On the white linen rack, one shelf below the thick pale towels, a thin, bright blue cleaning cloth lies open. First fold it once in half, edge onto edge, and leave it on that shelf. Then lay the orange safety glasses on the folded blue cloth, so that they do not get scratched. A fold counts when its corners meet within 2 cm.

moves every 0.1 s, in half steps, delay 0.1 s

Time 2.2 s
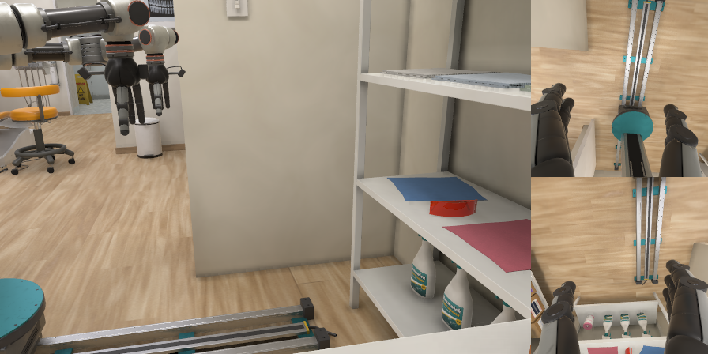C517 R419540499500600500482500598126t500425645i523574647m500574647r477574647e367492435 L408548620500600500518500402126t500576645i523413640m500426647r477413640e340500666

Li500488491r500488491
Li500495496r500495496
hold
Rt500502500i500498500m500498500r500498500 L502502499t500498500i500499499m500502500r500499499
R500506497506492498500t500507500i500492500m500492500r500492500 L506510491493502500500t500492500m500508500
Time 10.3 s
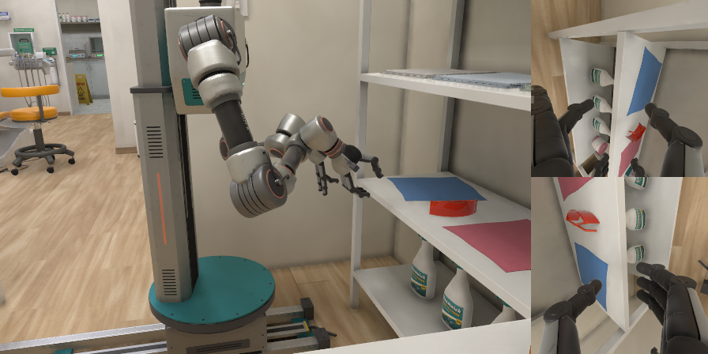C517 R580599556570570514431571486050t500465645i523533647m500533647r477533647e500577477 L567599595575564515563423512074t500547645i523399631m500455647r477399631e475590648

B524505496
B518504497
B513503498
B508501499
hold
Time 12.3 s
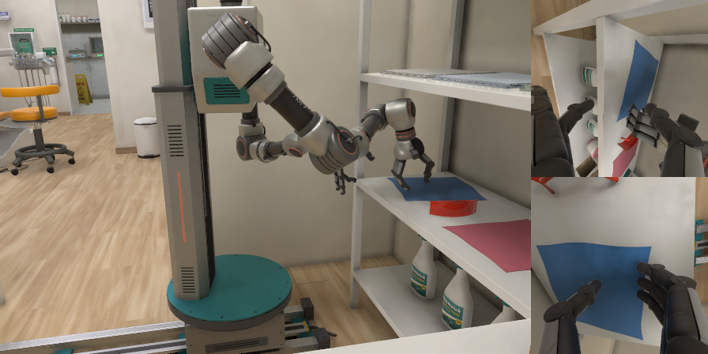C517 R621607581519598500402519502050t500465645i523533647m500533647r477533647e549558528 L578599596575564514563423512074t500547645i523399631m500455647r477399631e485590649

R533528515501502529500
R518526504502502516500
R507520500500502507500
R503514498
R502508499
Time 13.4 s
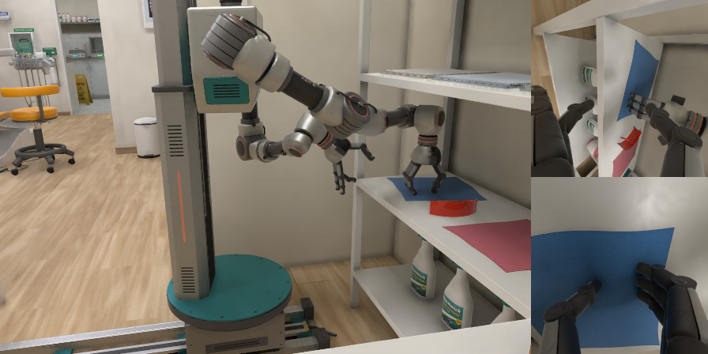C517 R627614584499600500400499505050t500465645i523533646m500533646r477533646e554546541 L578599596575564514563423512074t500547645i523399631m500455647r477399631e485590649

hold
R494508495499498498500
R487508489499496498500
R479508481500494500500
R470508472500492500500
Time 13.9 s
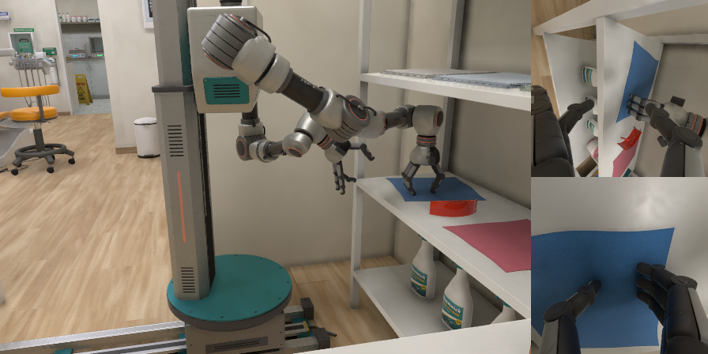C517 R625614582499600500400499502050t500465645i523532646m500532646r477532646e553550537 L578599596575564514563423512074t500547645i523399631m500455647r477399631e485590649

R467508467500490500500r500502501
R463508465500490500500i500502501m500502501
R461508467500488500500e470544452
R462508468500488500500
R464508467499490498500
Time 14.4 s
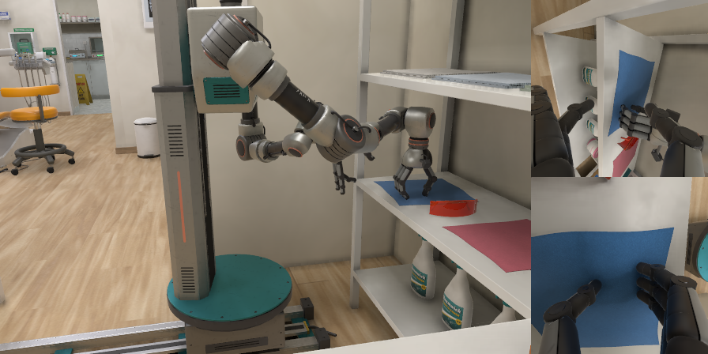C517 R615614574500600501400500492050t500465645i523532646m500533647r477533647e547561524 L578599596575564514563423512074t500547645i523399631m500455647r477399631e485590649

R464508467499490498500
R464508467498490501500
R466508470498490501500i500502501
R474508477500492500500
R484508485i500502501
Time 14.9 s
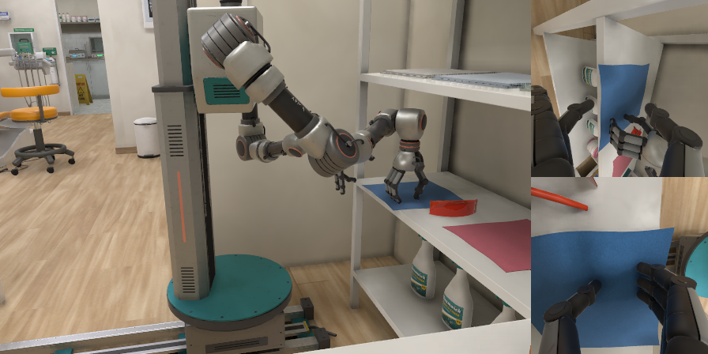C517 R607614567500600500401500483050t500465645i523532647m500533647r477533647e541566513 L578599596575564514563423512074t500547645i523399631m500455647r477399631e485590649

R491508491500498500500i500503501
hold
R498508497
hold
Ri500504501m500502501
R498498497
R496488495499500496500
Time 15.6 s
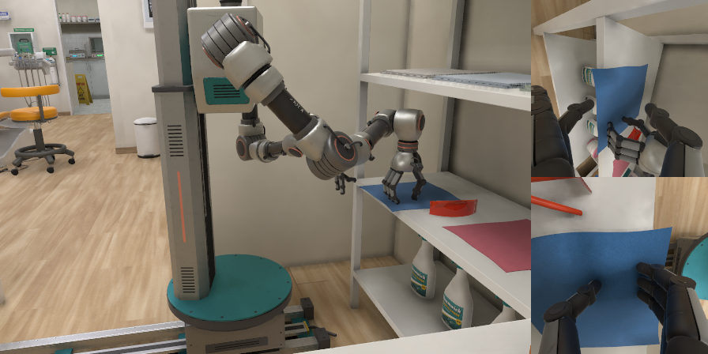C517 R606614566500600500402500483051t500465645i523533647m500533647r477533647e540567512 L578599596575564514563423512074t500547645i523399631m500455647r477399631e485590649

R487472492503500483500i500502500m500501500
R476458490507498468500i500499499m500499499r500499500
R468454486507498458500i500498499
R465456486507500455500i500498499e438532441
R469464488509500461500e443526452
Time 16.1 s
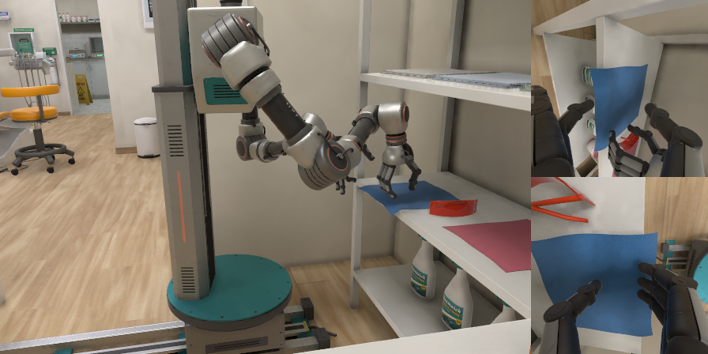C517 R601605564525597504405525482051t500465645i523534647m500533647r477533647e530573500 L578599596575564514563423512074t500547645i523399631m500455647r477399631e485590649

R477474492506500471500i500499500
R489486495503500483500
R496496498
hold
hold
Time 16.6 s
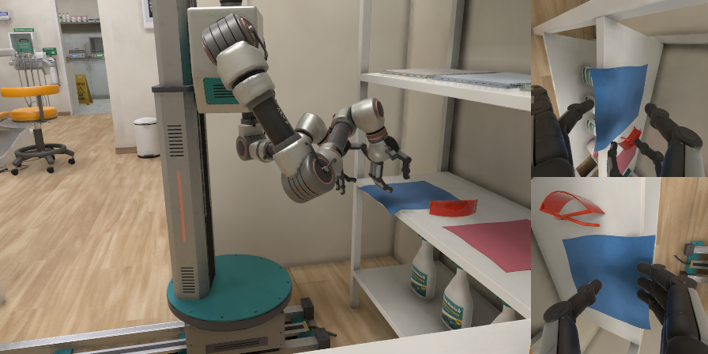C517 R597600562542591508411542483051t500465645i523533647m500533647r477533647e524575495 L578599596575564514563423512074t500547645i523399631m500455647r477399631e485590649

Ri500501500
Rt500495502i500509502m500506502r500510501
Rt500482503i500529501m500518503r500525502
Rt500468502i500553492m500527502r500556491
Rt500468499i500553486m500534498r500554485
Rt500476497r500536486
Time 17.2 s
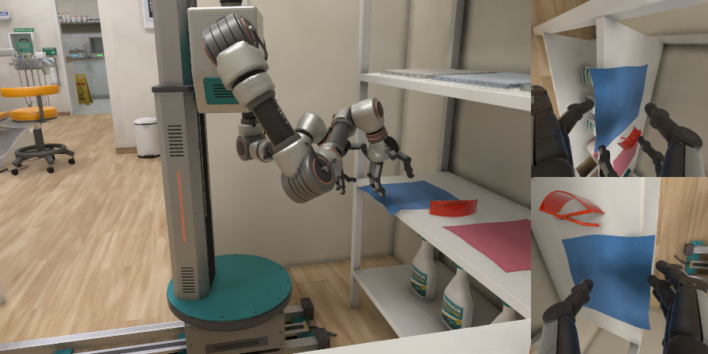C517 R597600562542591508411542483102t500440649i523580643m500559650r477581643e524575495 L578599596575564514563423512074t500547645i523399631m500455647r477399631e485590649

Ri500518489r500517490
Rt500493498i500511492r500510493
Ri500508494r500507494
Rt500501499m500498500
R496502498500500497500t500510499m500492500r500502498 L500502500
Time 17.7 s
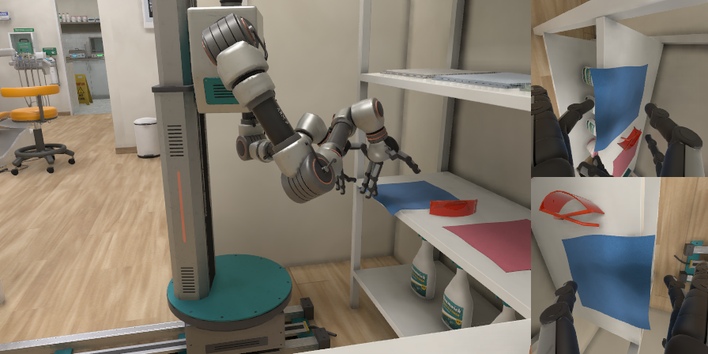C517 R597600562542591508411542483126t500427646i523602629m500573647r477600632e524575495 L578599596575564514563423512074t500547645i523399631m500455647r477399631e485590649

R492504496501500492500t500511500m500489500r500503497 L498504501
R484510492504500482500t500510499m500489499 L497508500500500497500
R476514488505500476500t500507499m500490499 L496512498501500494500
R469514485506500471500t500506500m500489500 L494514499501500494500
R468516483507500468500t500505500m500488500 L496516501501500494500
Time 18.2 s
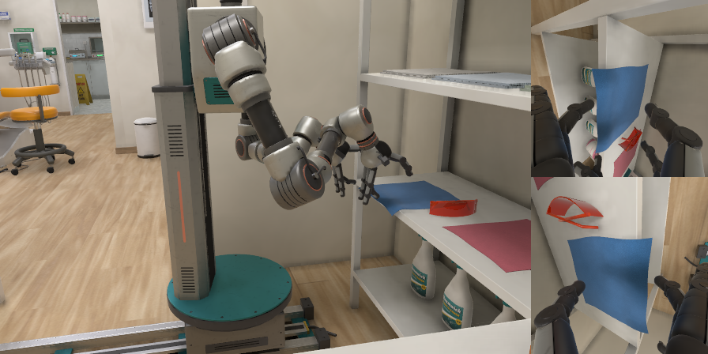C517 R592602560556582510419557485098t500441645i523603629m500556646r477599632e513578487 L577601596577562514561422511074t500547645i523399631m500455647r477399631e484590651

R469516485507500468500t500506500m500489500 L496518501501500494500
R469516485507500468500t500507500m500495500 L496518501501500494500
R469516485505500469500t500508500m500496500 L496516501
R473516487504500472500m500499500 L496514501502500496500
R481512491505500479500t500499500i500499501m500493500r500503497 L497510500
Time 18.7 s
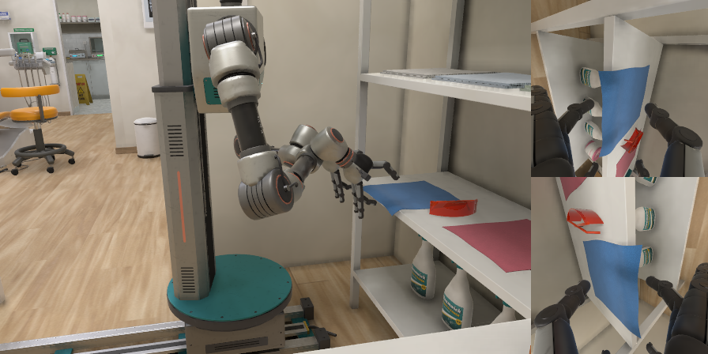C517 R585606556577562514439578489079t500449645i523603629m500546647r477599632e496580477 L576606596580558515557419511074t500547645i523399631m500455647r477399631e482590653

R486508495502500486500t500499499i500500499m500499500r500504497 L500506500500500497500
Rt500503499
R499502498t500502500i500501499m500499500
Rt500505500i500501499m500494500r500500499
Rt500501500i500503497m500501500r500501499
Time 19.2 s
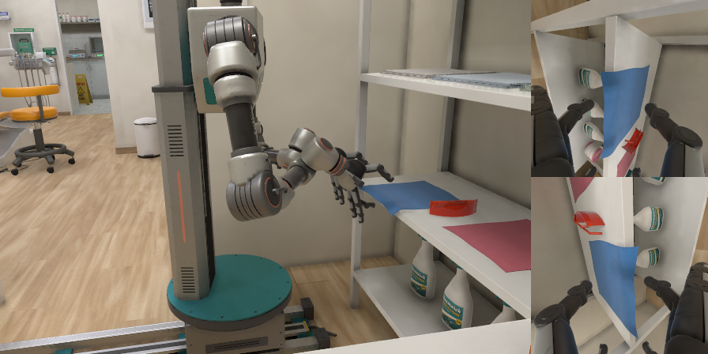C517 R583606555581557515443582490074t500451645i523600632m500542647r477602630e492580476 L576606596581557515556418510074t500547645i523399631m500455647r477399631e482590654

R500502500t500503500m500498500 L500502500t500499500i500498498m500503500r500498498
R500510500501500494500t500504500m500495500 L500510500501500494500t500496500m500505500
R500522500503500488500t500505500m500495500 L498522501502500489500
R499538498505500479500m500495500 L497538500503500480500t500496500m500505500
R499550498506500474500t500505500m500495500 L499552498506500474500t500496500m500505500
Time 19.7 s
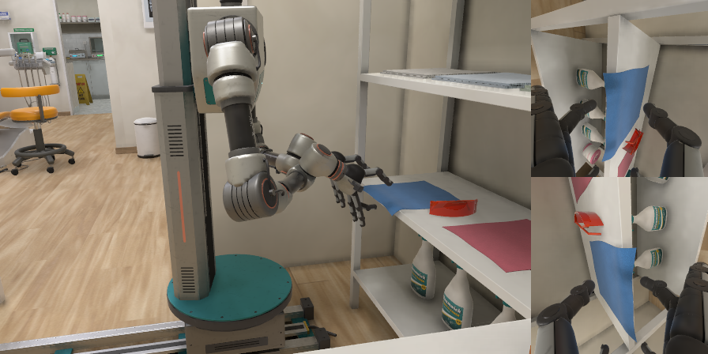C517 R583611555585550515451587491064t500455645i523599633m500537647r477603629e488580476 L576611596585550516549413509066t500544645i523400632m500460647r477400632e481589656

R500552500506498474500t500505500m500495500 L502552499506502474500t500496500m500505500
R504546502504498478500t500505500m500495500 L506544501504502478500t500496500m500505500
R514530505502498486500t500505500m500495500e496508518 L515528504502502486500t500495500m500505500
R524512505503500493500t500505500m500495500 L524512505501500494500t500495500m500505500
R527504503500500497500t500505500m500495500 L528504504499500498500t500495500m500505500
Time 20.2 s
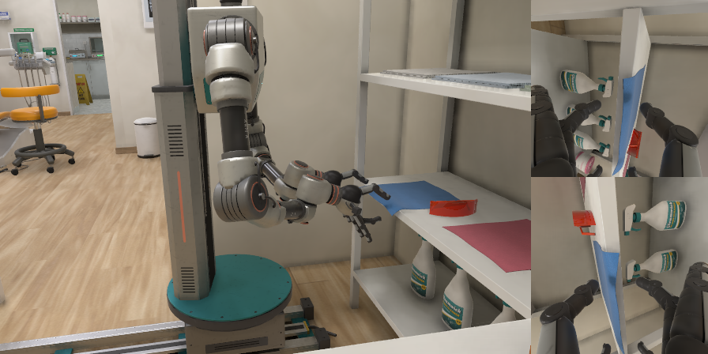C517 R586620556592535517466594494051t500462645i523599633m500530647r477603629e485582480 L579620596592534517534406506054t500538645i523400632m500467647r477400632e485589658

R528500504t500505500m500495500 L528500504t500495500m500505500
R522498504t500505500m500495500 L521498505t500495500m500505500
R514496502t500505500m500495500 L515496504t500495500m500505500
R507494500t500505500m500495500 L507496503t500494500m500505500
R503494500t500505500m500495500 L502494499t500494500m500505500
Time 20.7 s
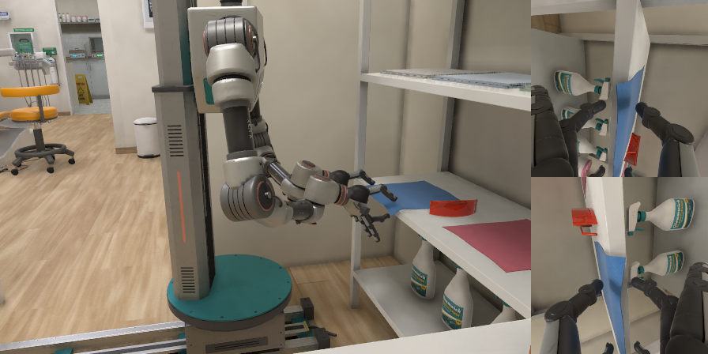C517 R591620557592534517466594494037t500468645i523599633m500523647r477603629e488583482 L584620597592534517534406506040t500532645i523400632m500474647r477400632e488589658

R500494500t500505500m500495500 L499494498t500494500m500505500
R500494500t500505500m500495500 L500494500t500494500m500505500
R500494500t500505500m500495500 L500494500t500494500m500505500
R500494500t500505500m500495500 L500494500t500494500m500505500
R500494500t500505500m500495500 L500494500t500494500m500505500
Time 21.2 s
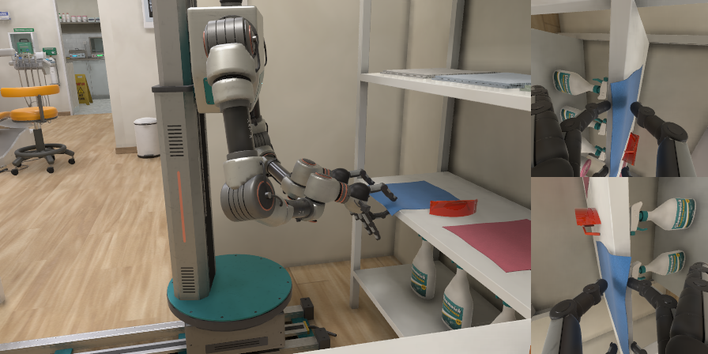C517 R591618557592534517466594494024t500475645i523599633m500516647r477603629e488583482 L584618597592534517534406506025t500524645i523400632m500481647r477400632e488589658

R500494500t500505500m500495500 L500494500t500494500m500505500
R500494500t500505500m500495500 L500494500t500494500m500505500
R500494500t500505500m500495500 L500494500t500494500m500505500
R500496500t500505500m500494500 L500494500t500494500m500505500
R500496500t500505500m500494500 L500494500t500494500m500506500
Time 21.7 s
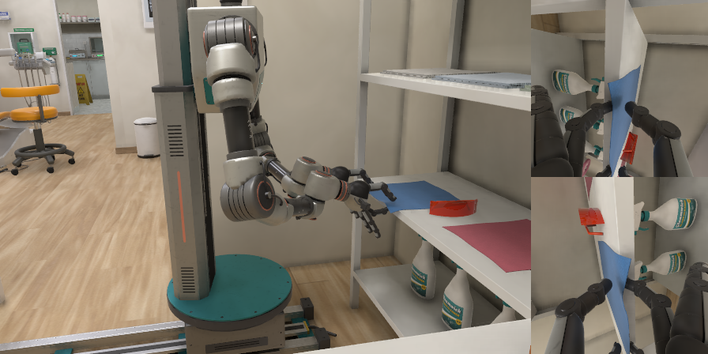C517 R591617557592534517466594494010t500482645i523599633m500509647r477603629e488583481 L584617597592534517534406506010t500515645i523400632m500488647r477400632e487589658

R500496500t500505500m500494500 Lt500494500m500506500
R500496500t500505500m500494499 L500498500t500494500m500506500
Rt500505500m500493499 Lt500494500m500506500
Rt500505500 Lt500494499m500507499
Rt500506500 Lt500493499m500508499
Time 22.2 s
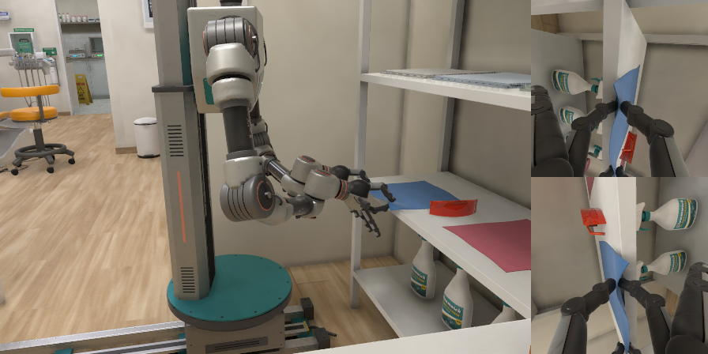C517 R591616557592534517466594494000t500487646i523599633m500504648r477603629e488582481 L584616597592534517534406506000t500510646i523400632m500492648r477400632e487589658

Lt500497499m500505498
Lt500493497i500498498m500511495r500498498
R502500499t500506497i500503497m500491496r500499501 L504498502t500489495i500501501m500516492r500501501
R504494499499500506500t500509496i500501499m500485493r500495504 L507494503501500504500t500487494i500505504m500519491r500505504
R510486500499498513500t500511495i500497502m500482491r500494505 L512486503500498510500i500507505r500507505
R518474502498496521500i500495504r500494505 L521474505497496520500i500507505r500507505
R525466504498496528500i500495504r500494505 L525466504497496530500i500507505r500507505
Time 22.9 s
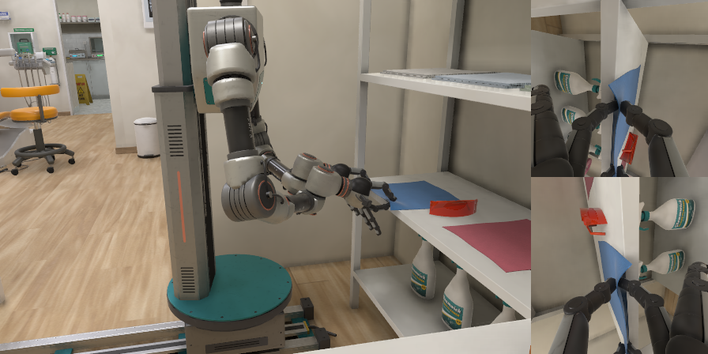C517 R593614557590540518461592493000t500488646i523595636m500504648r477598633e492582480 L585614598590540518539408507000t500509646i523406636m500492648r477406636e488589656

R526460506498494531500t500511495i500497502r500494505 L528460504496494532500i500507504r500507504
R529458506498494531500i500498502r500493505 L528456504498494531500i500507504r500507504
R531458505499494530500i500498501r500493505 L528456504498496528500i500505503r500505503
R532458507500494527500i500498501 L534458505499496526500i500506503r500506503
R535460507499494526500r500496502 L535460507499496523500i500506503r500506503
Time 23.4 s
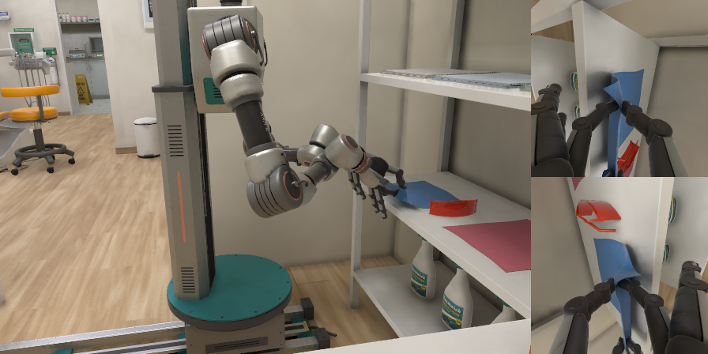C517 R600603558575563522438578489000t500488646i523589640m500504648r477589640e509576478 L592603599575563519562423511000t500509646i523415642m500492648r477415642e496589645

R537464507499494526500r500498501 L536464506499496523500i500504502r500504502
R542474507500494524500r500499501 L542474507500494524500i500504502r500504502
R547484508502496526500r500496502 L549484509500494524500
R553490509502496526500r500497501 L553492509500496524500
R554496510502494526500r500500499 L553496509500496524500
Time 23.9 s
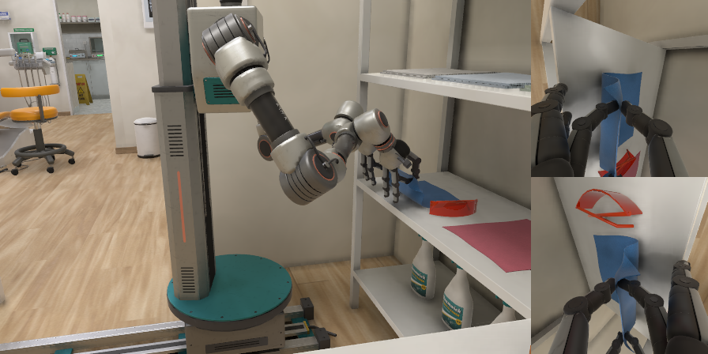C517 R611597561557578526423562486000t500488646i523584643m500504648r477585643e528567481 L604597601558578522577438514000t500509646i523421645m500492648r477421645e512585635

R551504510500496524500r500498501 L551502510499498526500
R550510508499498523500r500495502e553476538 L550510511498498524500
R550516508498500524500 L550516511496498522500
R549520509496500522500 L549520509495500521500
R549520509495500521500r500498501 L547522510495500521500
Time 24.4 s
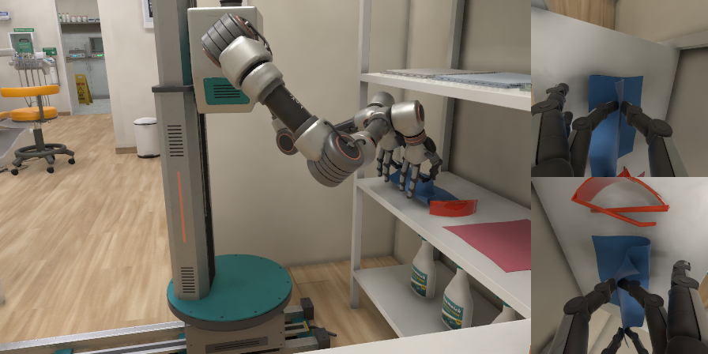C517 R625599563538589526411542484000t500489646i523584643m500504648r477579644e543560491 L617599604539590522589458517000t500509646i523422645m500492648r477422645e528577629

R546520509495500521500 L544520510495500521500
R541520510494500519500 L540518508494502519500
R537520507493502517500 L537520507493502517500
R536520506493502517500 L536520509495500516500
R536520506493500517500 L536520509495500516500
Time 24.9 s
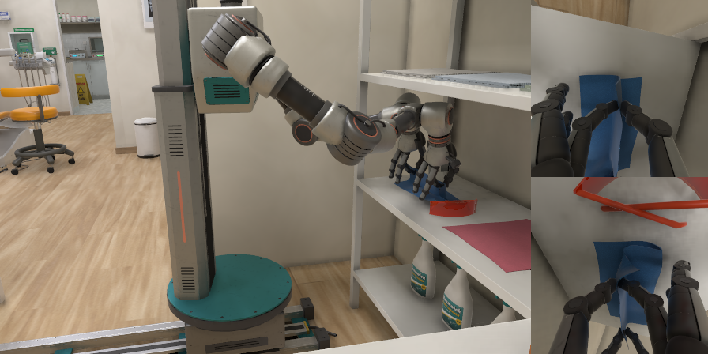C517 R636606565520595522405524482000t500489645i523584643m500503648r477578645e555550506 L628606606521596517595476518000t500508646i523422645m500493648r477422645e542568627

R535518507493500517500 L535518507495500516500
R531516509495502516500 L531516505495500516500
R524512505495502511500 L522512504494500512500
R514508502495500506500 L512508503496502508500
R507504500 L507502503
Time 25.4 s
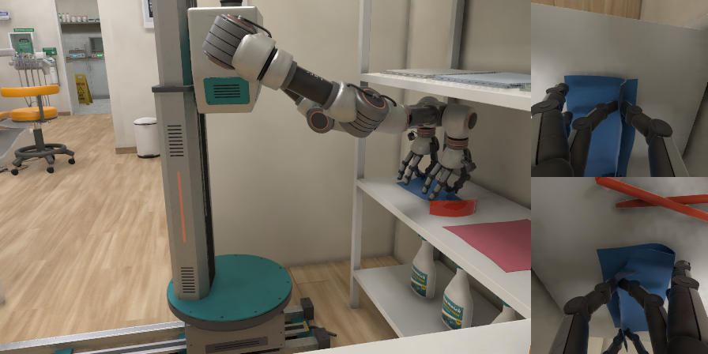C517 R644610567506598517402509482000t500489645i523584643m500503648r477578645e562538526 L636610607507599513598491518000t500508646i523422645m500493648r477422645e552557626

hold
R499502498500502500500
hold
hold
hold
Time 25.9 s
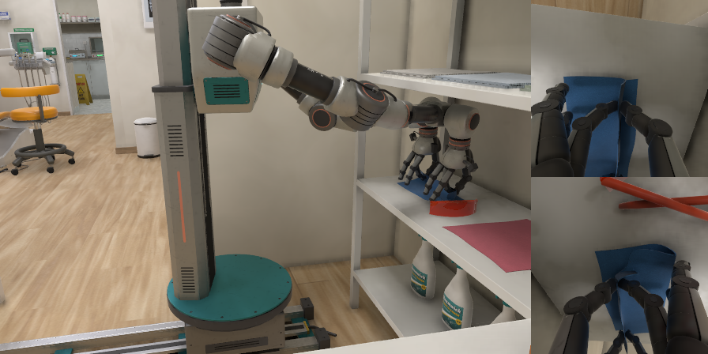C517 R644610567506598517402509482000t500489645i523584643m500503648r477578645e562538527 L636610607506599512598492518000t500508646i523422645m500493648r477422645e552557626

hold
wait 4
R503500500t500507497i500506496m500487493r500502499 Lt500492496i500498499m500515493r500498499
R503498500t500497499i500507496m500502497r500512494 L502500499t500504499i500489494m500501497r500489494
R503498500500500497500t500485500i500513491m500519499r500517490 L504500499500500497500t500517499i500484491m500485498r500484491e503498508
R506498501t500482500i500517487m500523499 L506498501t500521500i500479486m500480499r500479486e504500512
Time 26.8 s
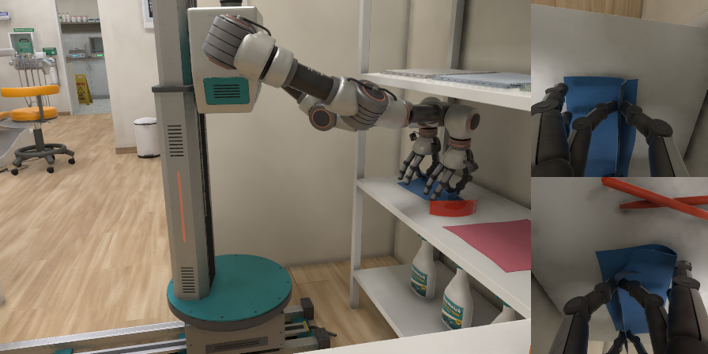C517 R645610567506598517402509482000t500488645i523587641m500506647r477584642e562538527 L637610607507599512598491518000t500510645i523416642m500492647r477416642e552557626

R506498501500500497500t500483500i500512490m500522500r500513491 L504498502500500497500t500519500i500485489m500480500r500485489e503500508
R506498501t500490500i500508493m500512500r500511492 L506498501t500511499m500489500e501500504
R506498501500500497500 L507498503500500497500t500505499i500496496r500496496e502498503
R507498503m500501500 L507498503500500497500m500499500
R506496501501500494500 L506496501501500494500
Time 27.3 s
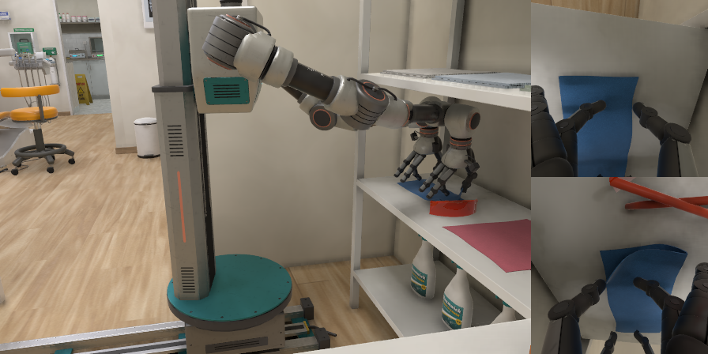C517 R646610567508598517402511482040t500470645i523602629m500528647r477601630e562537528 L638610608509599513598488518039t500529645i523398630m500472646r477398630e553556628

R506490501503498490500 L506490501503500490500
R506480498507498483500 L506480501505498484500
R503470500510500473500 L502470499508498474500
R490466497511500467500 L489466498509500469500
R476466495511498465500 L476466495509500464500
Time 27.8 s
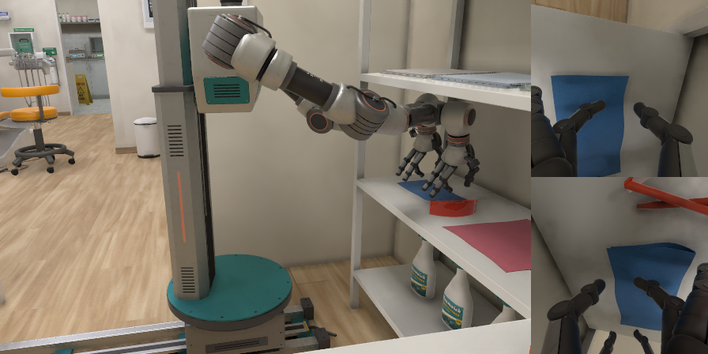C517 R648605568524595522406528483041t500470645i523603629m500528647r477601630e557547511 L640604608525595518594472518040t500530645i523398629m500472646r477398629e547564631

R459468490510498466500r500502498 L459468490509500464500e432560515
R445470488509500464500 L445472488509500464500e421562510
R440472489509500464500 L440474489509498464500
R441476491508498467500 L442476488507498465500
R455482493506498474500 L456482490504500475500
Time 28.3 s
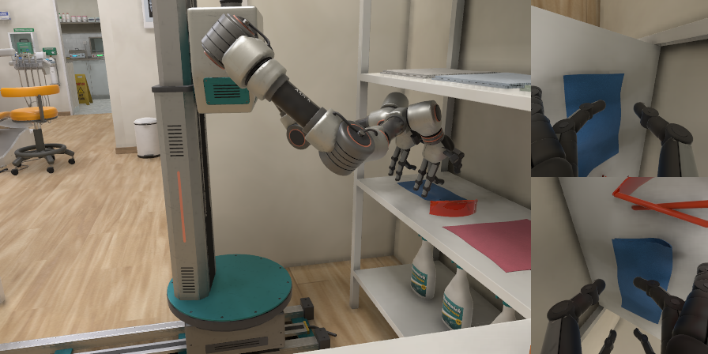C517 R635596565553580529420558485041t500470645i523603629m500528647r477601631e541561489 L627595606555580524580441515040t500530645i523398629m500472646r477398629e528578636

R472490496504500482500 L471490494504500485500
R488496497 L486496498503500493500
L497500500500500497500
R500500500 L500500500
hold
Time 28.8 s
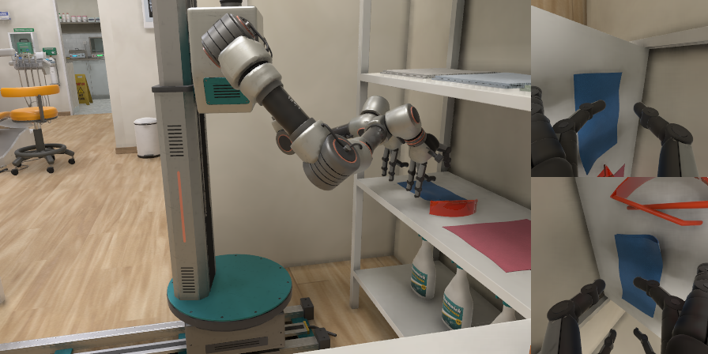C517 R630593564561573531427567487041t500470645i523603629m500528647r477601631e536564486 L622593605563574525573433514040t500530645i523398629m500472646r477398629e524581638

hold
Rt500494502i500496503m500507502r500498501
Rt500479504i500487510m500521504r500490507
Rt500464502i500478514m500531502r500481512
Rt500464499i500476514m500538498r500483510
Rt500471496i500482509r500485506
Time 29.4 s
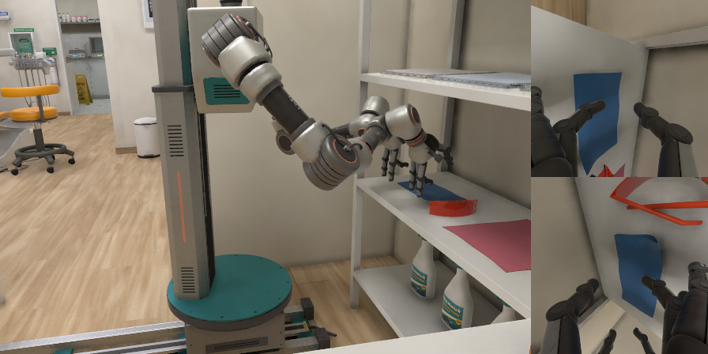C517 R630593564561573531427567487087t500447649i523587640m500552650r477585643e536564486 L622593605563574525573433514040t500530645i523398629m500472646r477398629e524581637

Rt500482496m500516497r500493502
Rt500490497m500506498
hold
Rt500501499i500496500m500498499r500498499
R498500497504506502500t500507500i500491501m500492500r500492500e489510505 L492500499
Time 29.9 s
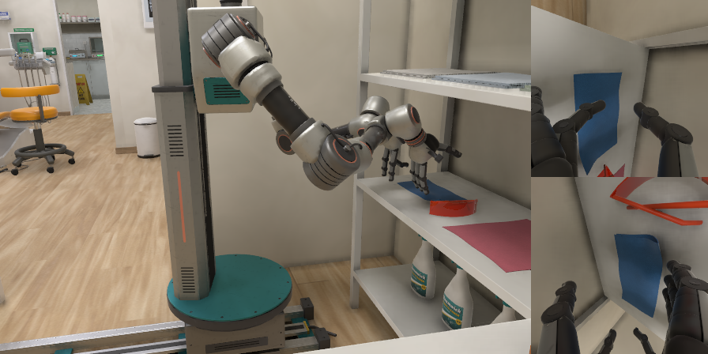C517 R630593564561573531427567487126t500425645i523574646m500574647r477574647e536564486 L622593605563574525573433514040t500530645i523398629m500472646r477398629e524581637

R493500490510514503500t500511500i500488500m500488500r500489500 L480498497500502497500
R488500484515526504500t500511500i500488500m500488500r500489500 L464496494499502496500
R485500476522536506500t500509499i500489499m500489499r500490499 L451492491498502494500
R481502474526540508500t500507500i500489500m500489500r500490500 L440492489498504494500
R481502474527542507500t500506500i500488500m500488500r500489500 L433490489498504494500
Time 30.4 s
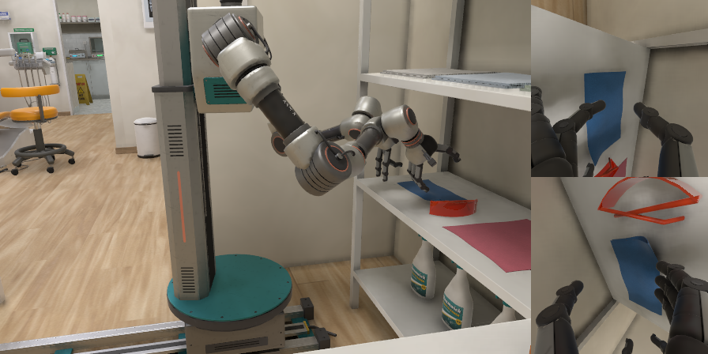C517 R627593560564572527424563512100t500438645i523557647m500557647r477558647e529570487 L613592603566572523571431513040t500530645i523398629m500472646r477398629e516584640

R483502473527544507500t500506500i500495500m500495500r500489500 L432490488495504494500e444518508
R482502471526544508500t500507499i500495500m500495500r500496500 L431490486495504494500e441518508
R480500472527544510500t500508499i500496500m500496500r500496500 L432492488497504492500e445514513
R481500474527544510500i500499500m500499500r500500499 L432492488497504492500e446512514
R483502473526544508500t500501500i500497500m500497500r500496500 L432492488498504494500
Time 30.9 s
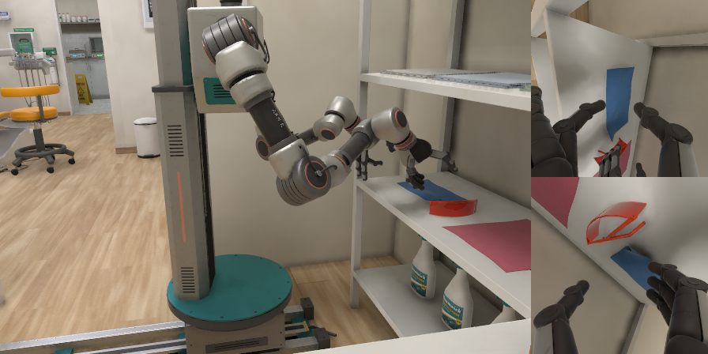C517 R622593552567571519433548557082t500448645i523547647m500547647r477547647e518578493 L595589599571568518567427512040t500530645i523398629m500472646r477398629e500588643

R483502473526544508500t500501500i500499500m500499500r500498500 L430492489498504494500
R483500473526544508500t500502500i500499500m500499500r500499500e465524537 L431492493498504494500
R483500473526544508500t500505500i500498500m500498500r500498500e468522541 L433492499499502496500
R483500473526544508500t500503500i500499500m500499500r500501500e470518541 L433494506
R483500473526544508500t500503500i500499500m500499500r500499500 L434496511500500500500
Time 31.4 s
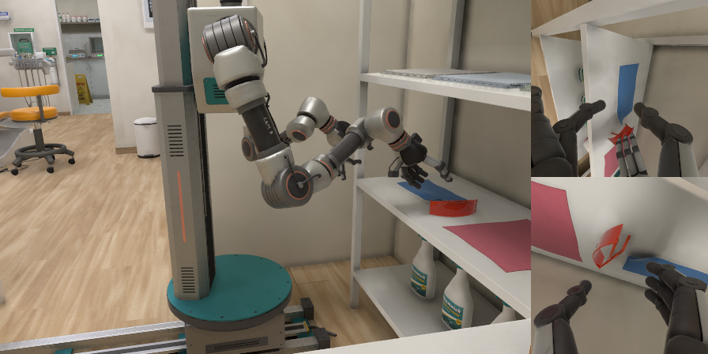C517 R618593544567573510461524589077t500451645i523545647m500545647r477545647e509584502 L576586598575564514563424512040t500530645i523398629m500472646r477398629e486590648

R483500473526542508500i500501500m500501500r500501500 L439496512
R484502475525538507500 L447496511
R489500481519530506500 L461498508
R492500489511520505500 L476500505
R496500495504510502500
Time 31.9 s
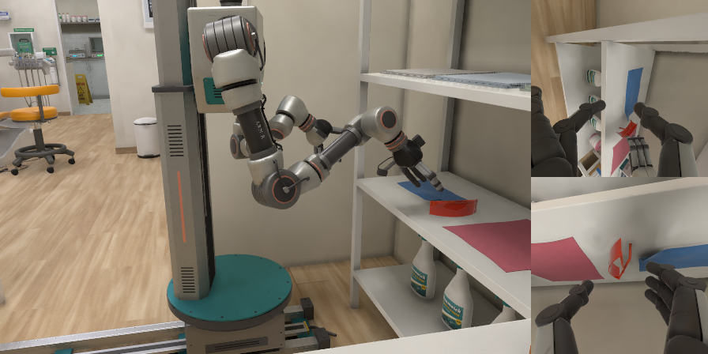C517 R613594538565576504493501600076t500452645i523546647m500546647r477545647e504586510 L562586600575564514563424512040t500530645i523398629m500472646r477398629e477590653

L498500501
L500500500
hold
R503500500t500502500i500497500m500497500r500497500
R510504500501500504500t500501500i500499500m500499500r500499500
R521510502500500510500t500505500i500497500m500497500r500497500
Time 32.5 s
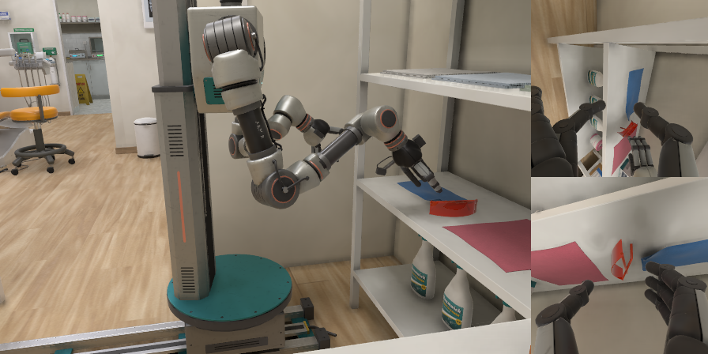C517 R614594537563577503496500600074t500453645i523544647m500544647r477544647e505586511 L561586601575565514563424512040t500530645i523398629m500472646r477398629e477590653

R538518502499500516500t500504500i500497500m500497500r500497500
R553526501498498521500t500503500i500498500m500498500r500498500
R558530502498498524500i500498500m500498500
R554532503499500523500i500499500r500499500
R541534502500500517500
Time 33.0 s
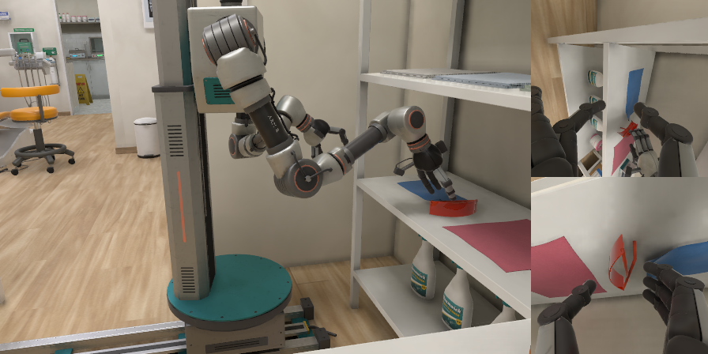C517 R627602538548588502495500600068t500456645i523542647m500542647r477542647e523579514 L561586601575565514564424512040t500530645i523398629m500472646r477398629e477590652

R530534501501500512500
R522534499500500507500
R516530501499500506500
R511524502
R508514501
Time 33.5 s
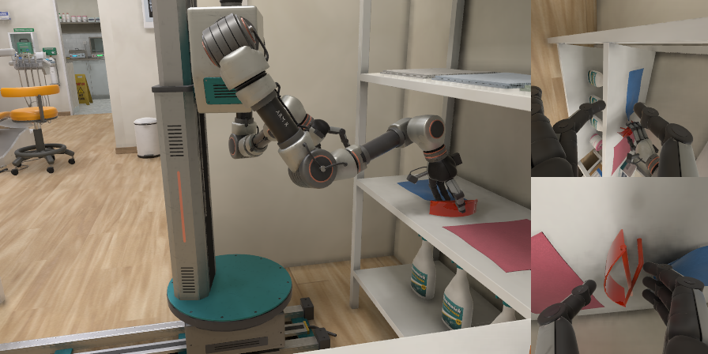C517 R633610538541591502495500600068t500456645i523542647m500542647r477542647e529575516 L561586601575565514564424512040t500530645i523398629m500472646r477398629e477590652

R503506500500500500500
R500502500
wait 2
Rt500505500i500495500m500495500r500495500
hold
Rt500505500i500495500m500495500r500495500
